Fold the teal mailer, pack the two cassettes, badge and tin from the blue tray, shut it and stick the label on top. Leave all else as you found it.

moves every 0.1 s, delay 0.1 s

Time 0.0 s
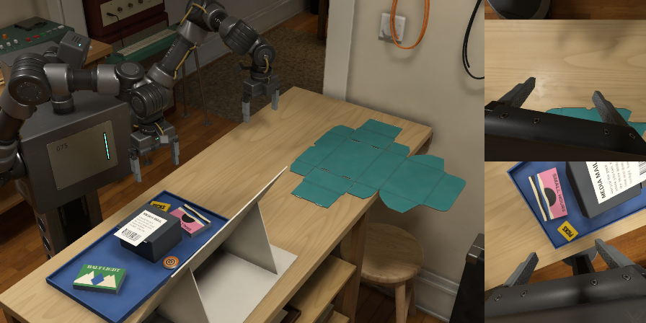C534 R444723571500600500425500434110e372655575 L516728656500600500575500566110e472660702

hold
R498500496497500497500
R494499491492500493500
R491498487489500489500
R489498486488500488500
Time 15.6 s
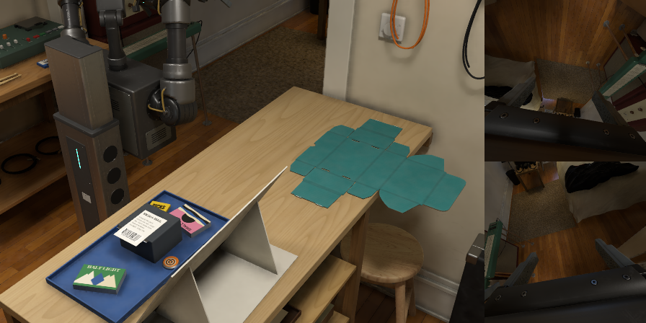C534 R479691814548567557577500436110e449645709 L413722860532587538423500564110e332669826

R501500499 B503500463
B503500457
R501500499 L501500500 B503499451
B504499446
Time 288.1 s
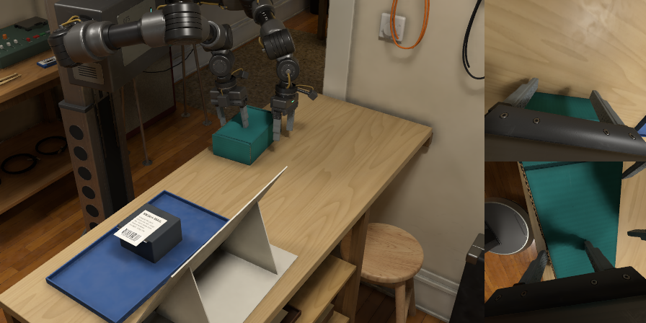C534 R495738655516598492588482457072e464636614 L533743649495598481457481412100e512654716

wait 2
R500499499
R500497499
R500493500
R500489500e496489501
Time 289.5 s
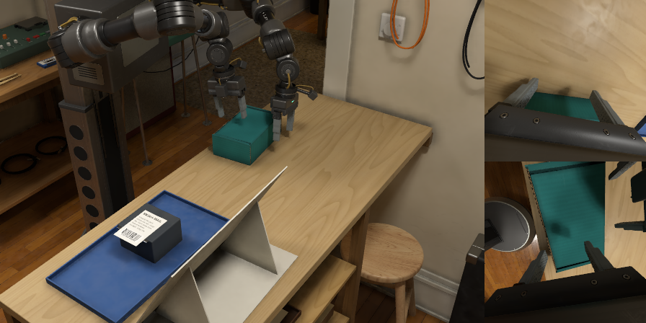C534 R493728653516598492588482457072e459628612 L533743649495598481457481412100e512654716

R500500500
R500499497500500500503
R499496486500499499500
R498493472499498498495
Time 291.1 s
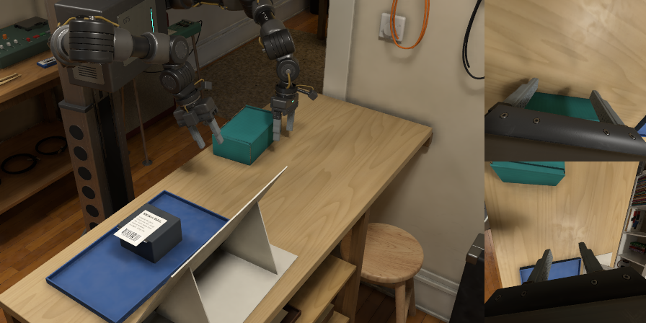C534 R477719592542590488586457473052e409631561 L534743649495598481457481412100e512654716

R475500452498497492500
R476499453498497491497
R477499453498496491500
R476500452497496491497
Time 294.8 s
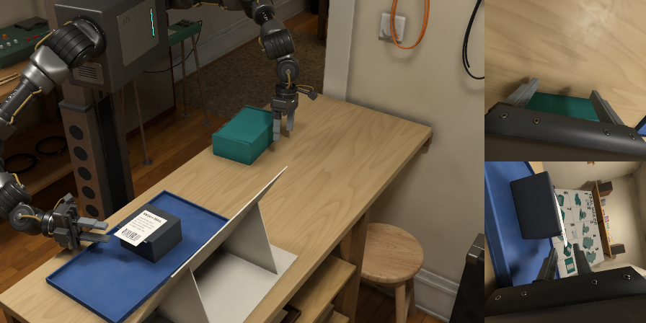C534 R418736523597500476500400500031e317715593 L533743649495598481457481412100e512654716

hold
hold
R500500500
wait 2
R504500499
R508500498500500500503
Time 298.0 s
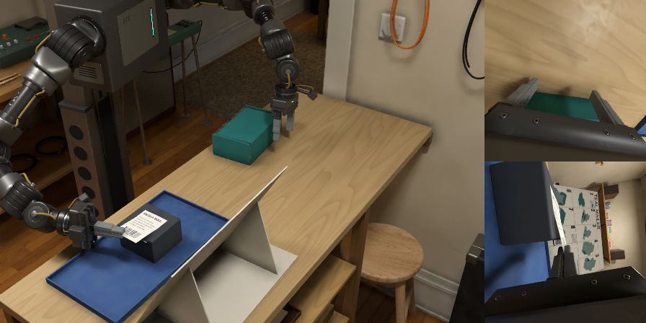C534 R429733520597505476507401510000e322716587 L533743649495598481457481412100e512654716

R501492501494500504500
R501493501494500503500
R500496501496500502500
R500498501
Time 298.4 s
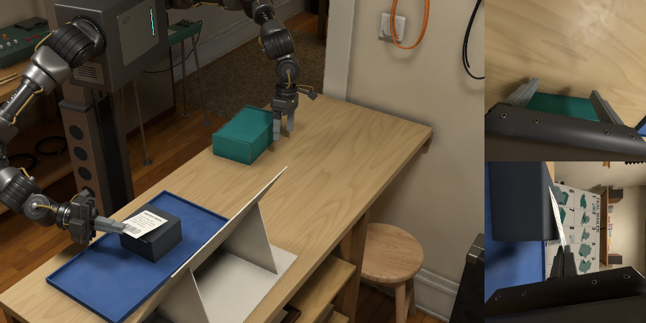C534 R430730521597508476513402518000e321713586 L533743649495598481457481412100e512654716

hold
hold
R502490501502499504500 L500494500500500500497
R504480502504498509500 L499487500501501499492
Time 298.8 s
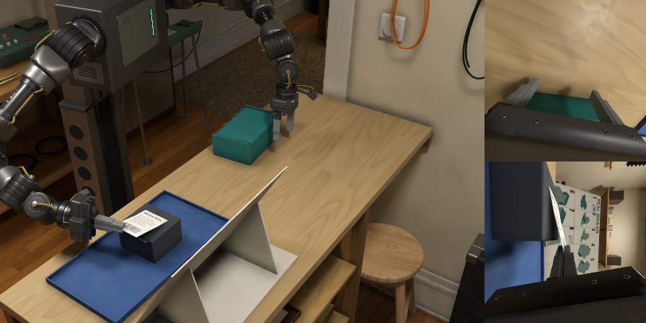C534 R430730521597509476514403518000e320711586 L533743649495598481457481412100e512653716

R508473508505496512500 L499481500501501498500
R512473515506494513500 L499479500501501498486
R520479526506490511500e507470477 L498478500501501498500
R527486534505486508500 L496478499501501498488
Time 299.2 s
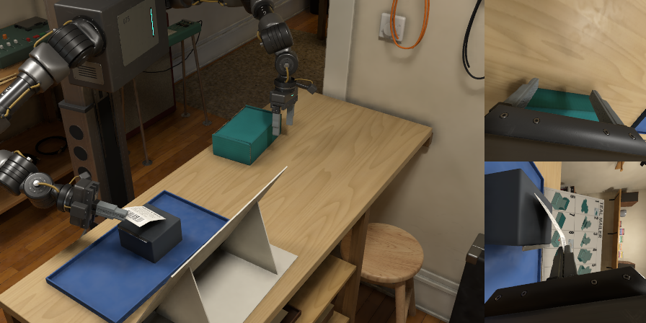C534 R433719525595526483528405512000e320697577 L533735649497598482455483412086e511647716

R531492539504483506500 L493479500502501498500
R532493542504482504500e522479478 L489480500502501497494
R531495543504482503500 L484485502501501496500
R530495542504483503500e526467476 L481490503501501496495
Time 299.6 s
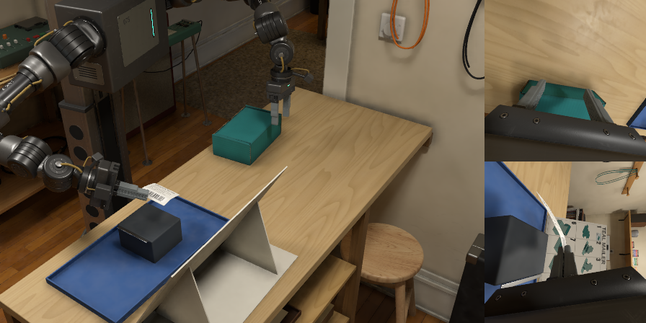C534 R447716540594533507532406513000e328689567 L530727649501599484453487413074e510641717

R529496543503482503500e530454473 L479493503501500496500
R528497543503482502500 L479496503501500497495
R528499542503482500500 L478498503501500497500
R528499541503482499500 L478499503501500497495
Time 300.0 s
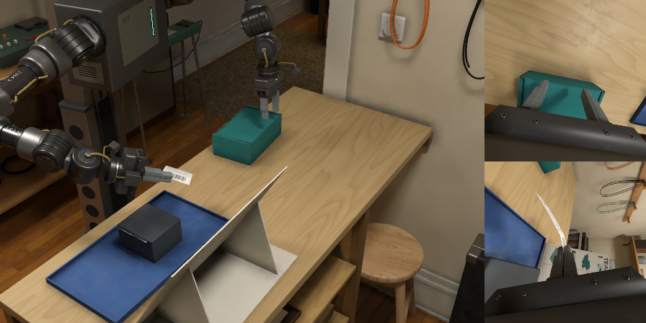C534 R459715557588535531532407516000e341670557 L521725650506599485452490413064e510637719

R526501540503482498500e550472485 L477498503501500496500e499497500
R525500539503482497500 L477498503501500496495e496493498
R523502539504482496500e545496492 L478498503501500497500
R522501538503483495500 L478498504501500497495
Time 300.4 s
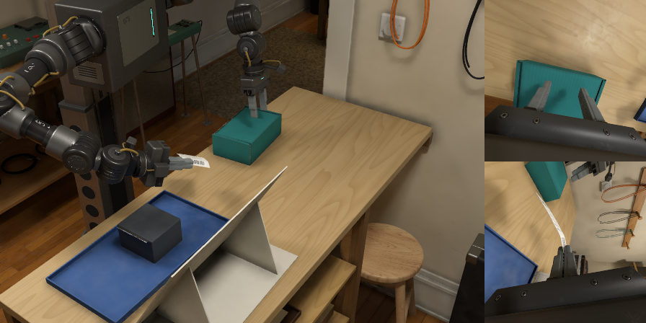C534 R471715572578531554524405520000e361662551 L512724652512598486452493413054e509635719

R521504537503483494500e543510497 L478498504501500496500e499497499
R522504535503483494500 L478499505501500496496e495494493
R522506534503484494500e543517501 L478500504501500497500
R522506534503484493500 L480499504501500497497
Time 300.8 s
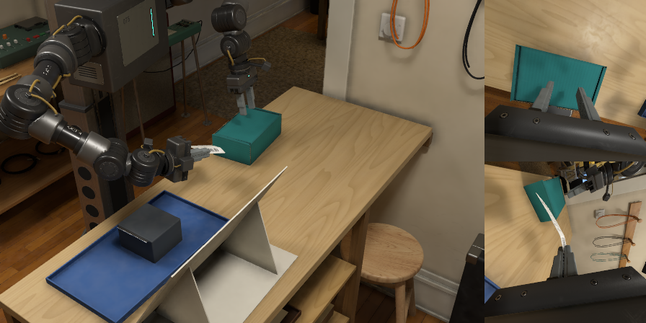C534 R480716587565523573512403520000e380666549 L503723654517598487452497413045e507633717

R521507535503484493500 L483499503501500498500
R521506536503484493500 L486499502501500498500
R521508538503483494500 L488500502
R521509538503483494500 L491499501500499499500
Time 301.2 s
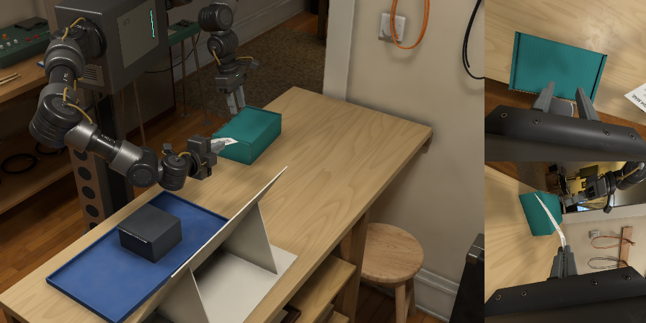C534 R489719601548514587498402517000e399674552 L496723655520597488452499412042e504632714

R521508539502485494500 L495499501500499499500
R522507540502486495500 L498500501501500499503
R521507543502487496500
R520508545501489497500 L500500500
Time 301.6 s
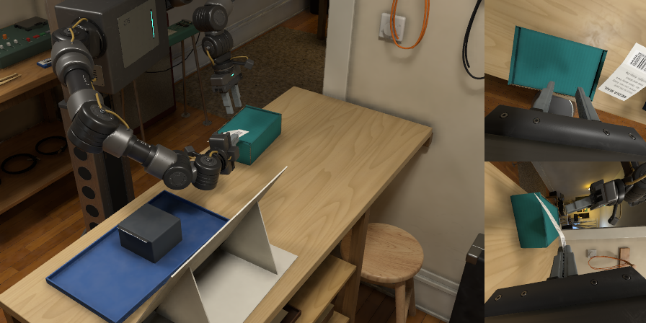C534 R499722616529508595487402512000e418682560 L495723655522597488452500412042e503631713

R518509545500492499500 L500500500500500500496
R517508541500494500500
R515506536500495500500
R512504530500496500500
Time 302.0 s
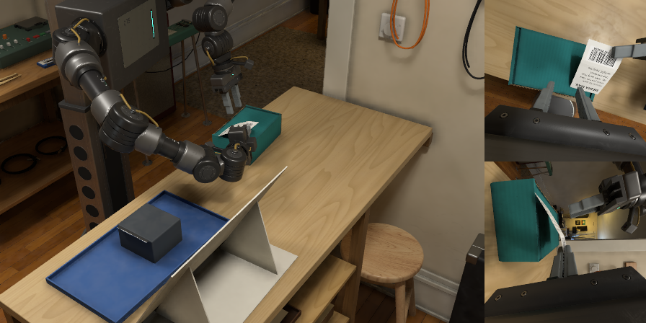C534 R507726634517507598484402510000e431687569 L495723655522597489452501412040e503631713

R510503523
R508504518500498500500
R504503510
hold
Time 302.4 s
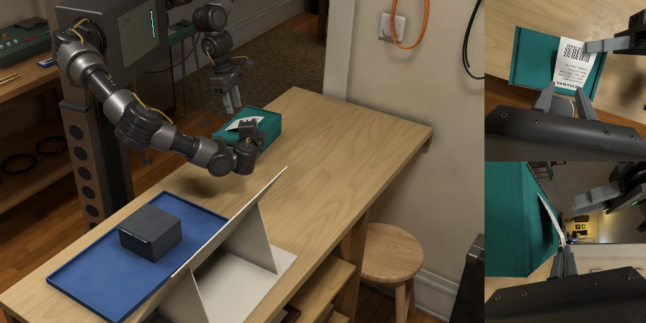C534 R511727642513507599483402509000e437689574 L495723655522597489452501412040e503631713

R500500500
hold
hold
R500502500 L500504499500500501500
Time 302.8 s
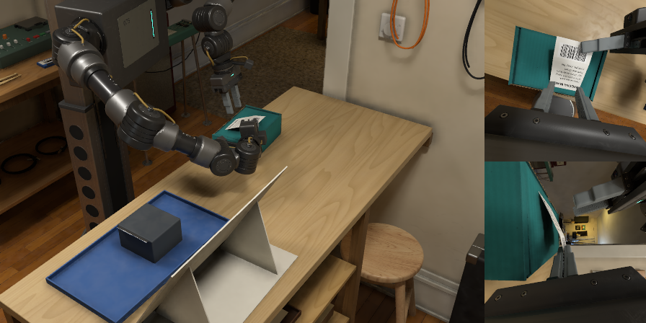C534 R511728643513507599483402509000e437689574 L495723655522597489452501412040e503631713

R500503500 L499508498500500502500
R500505500 L499513499501500504500
R500506500 L499515500502500504500
R500507500 L499516500502500504500
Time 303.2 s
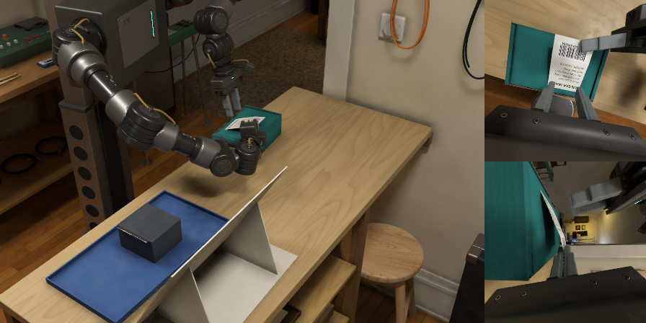C534 R511729643513507599483402509000e437690574 L494727655518598490452500412040e504635713

R500506500 L498516500502500504500
R500505500 L498515500502500504500
R500504500 L498513501502500505500
L499511501502500504500
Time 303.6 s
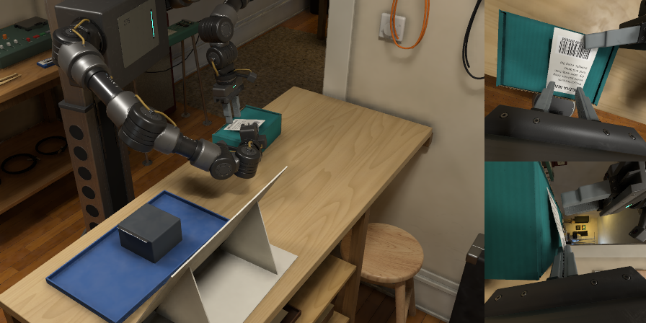C534 R511731642513507599483402509000e437692575 L494733655513599493452500412040e505640711

L500509501
L499507501501500501500
L499504501
L500503501
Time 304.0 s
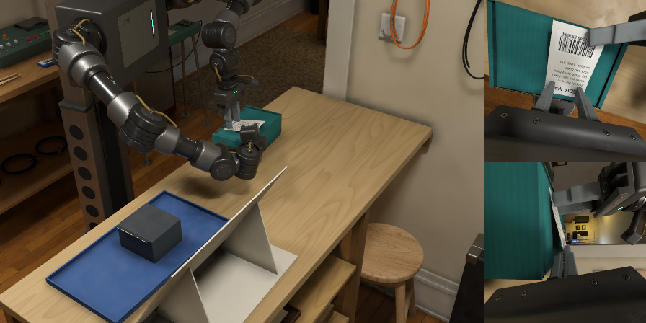C534 R511732642513507599483402509000e437692575 L494737655510599495452500412040e506642711

R500500500 L500503501
L500503501
hold
hold
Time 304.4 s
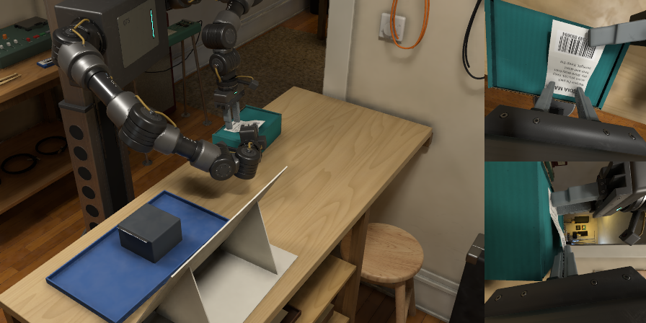C534 R511732643513507599483402509000e437692575 L493737655510599495452500412040e506643711

R500499500500500500514
R500497500500500500508
hold
hold
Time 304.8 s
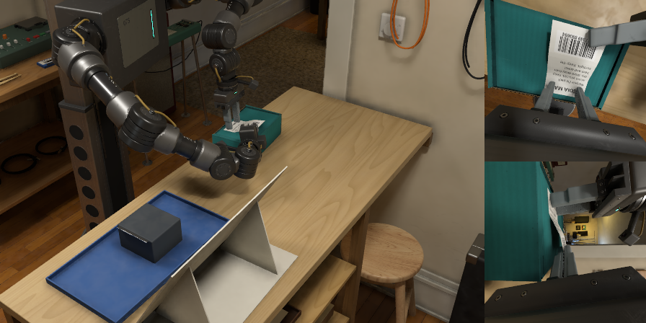C534 R511731643513507599483402509007e437691575 L493737655510599495452500412040e506643711

R503499497
R505499494
R509498490
R509498489
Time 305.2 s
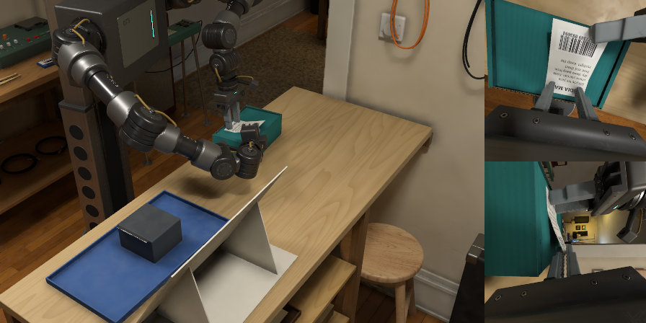C534 R513731640513507599483402509007e438692576 L493737655510599495452500412040e506643711

R510497490
R510496488500500500504
R504494483
R497492477500500500513
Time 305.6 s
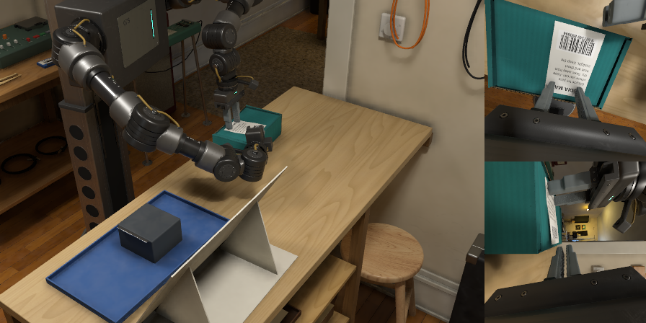C534 R516729635513507599483402509011e439692577 L493737655509599495452500412040e506643711

R488490471500502500500
R482487469500503500513
R476486469500505500500
R473486471500507500514
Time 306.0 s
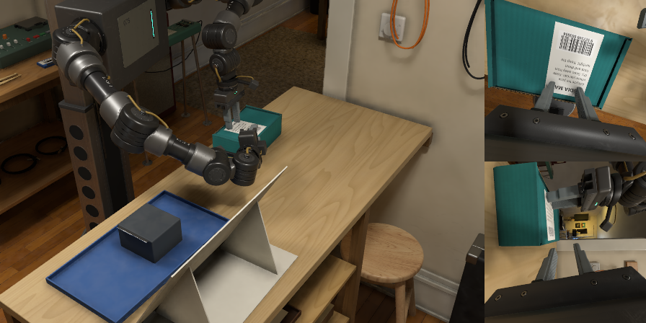C534 R509724623517507598484402510033e429688568 L493737655510599495452500412040e506643711

R471486472500508500500
R471487473500508500511
R471487474500507500500
R472489475500506500508
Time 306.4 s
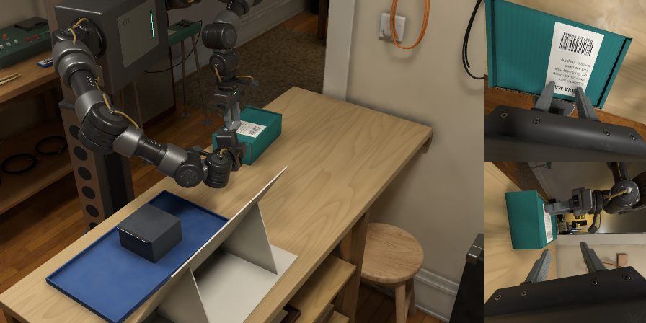C534 R496719613529507595485402512057e412680557 L493737655510599495452500412040e506643711

R476490478500505500500
R481492482500505500505
R486493486500504500500
R489495489501503500500
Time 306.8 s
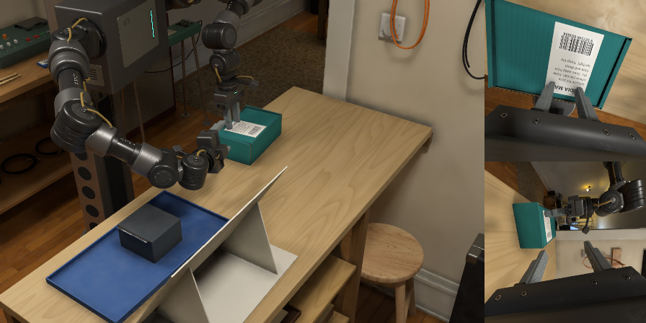C534 R488716605536508593486402513070e400676553 L493737655510599495452500412040e506643711

R494497493
hold
hold
hold
hold
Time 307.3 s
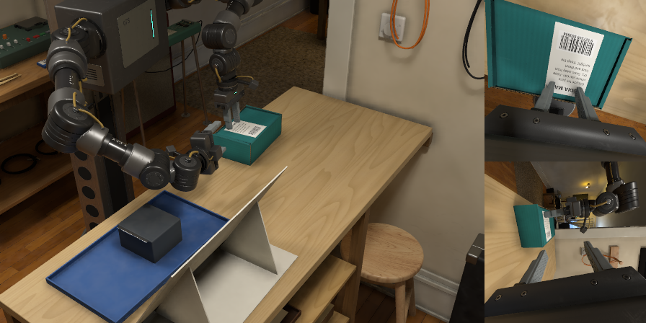C534 R486715604537507593486402513070e397676552 L493737655510599495452500412040e506643711

hold
hold
R501500501
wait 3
L500500500
L500498500
L500494500
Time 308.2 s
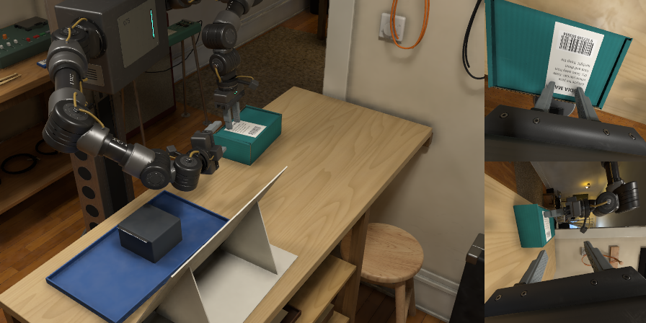C534 R486715604537507593486402513070e397676552 L493737655509599495452500412040e506643711

L501491500500499500496
L503493500499492501500
L504496499498485501491
L504498498498481502500
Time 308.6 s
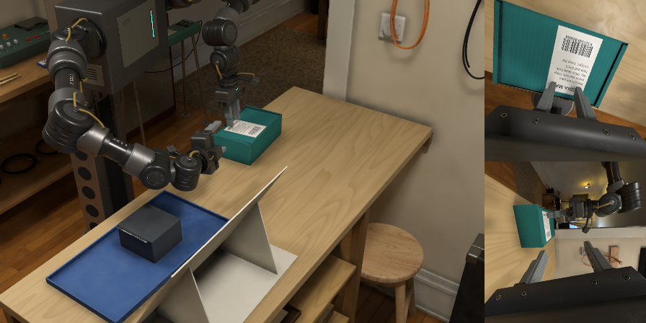C534 R486715604537507593486402513070e397676552 L494734655509599495462499408031e506642712

L504498498499480502496
L504498498499480502500e499499499
L504498498499480502496e497493498
L504499498499480501500
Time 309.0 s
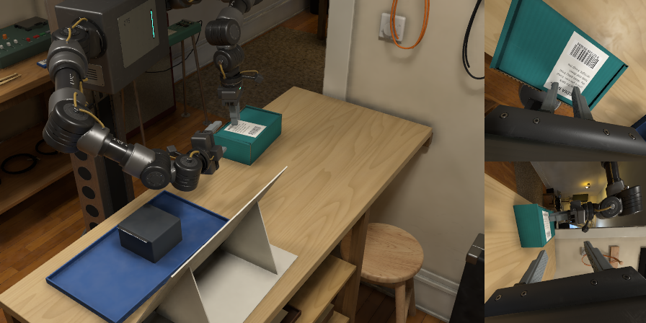C534 R486715604537507593486402513070e397676552 L496733654507600496489496401023e506641712

L505500498499480501495
L504500498499480502500
L505499498499480502496
L504499498499480501500
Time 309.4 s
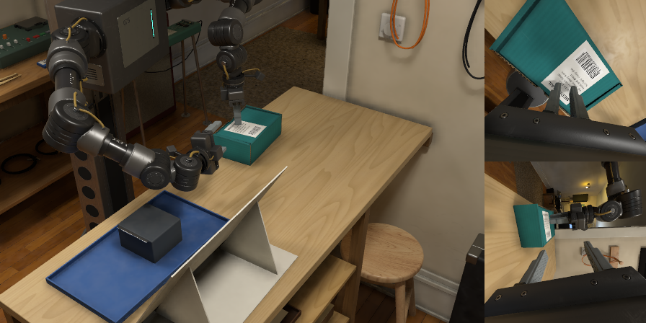C534 R486715604537507593486402513070e397676552 L498733653506600496517495402014e506643711

L504500499499480501496e498498499
L504500499499480501500
L504500498499480502500
L503500498499480502500e500501498
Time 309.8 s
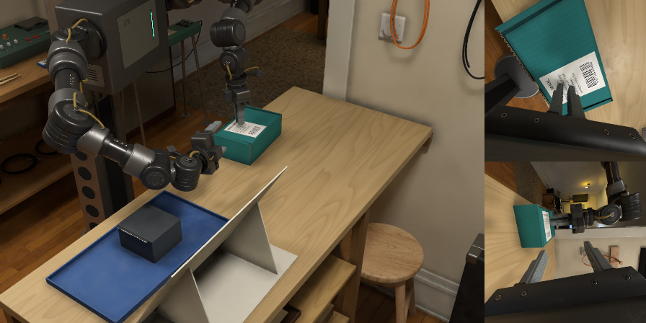C534 R486715604537507593486402513070e397676552 L499733652505600497544495411010e506643711

L504501498500480501497e497496497
L504501499500480501500
L504502498499480501500
L504501499499480501500
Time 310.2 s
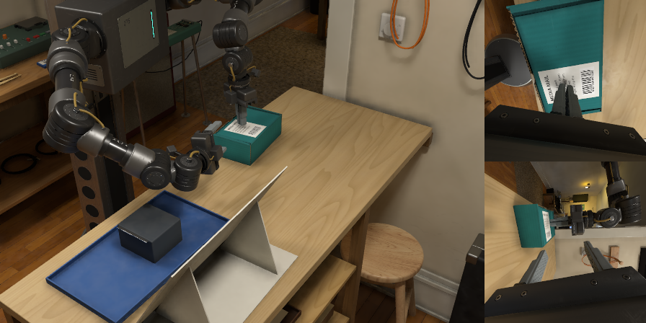C534 R486715604537507593486402513070e397676552 L501734651504600498568495427003e506643710

L504502499500480502500e500504498
L504502498500480502500
L504502497500481501500e498501497
L502503498500488500500
